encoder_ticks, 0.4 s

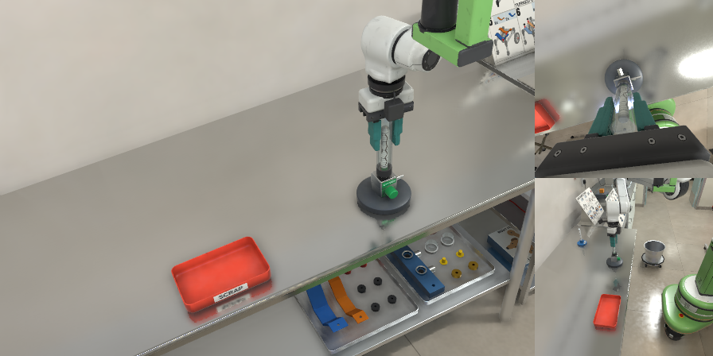R joints 37 100 -115 141 76 -67 -67, 668 121 161, 0 0 -100, -14 -99 0, 33. Torso joints 474. Base. Camera -91 631 856, 73 -24 -65, -40 -91 -12
2470,3182,741,3651,2916,1287,1282,33,474,0,0,2048

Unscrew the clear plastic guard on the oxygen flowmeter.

2446,3234,708,3652,2924,1343,719,24,473,0,0,2048
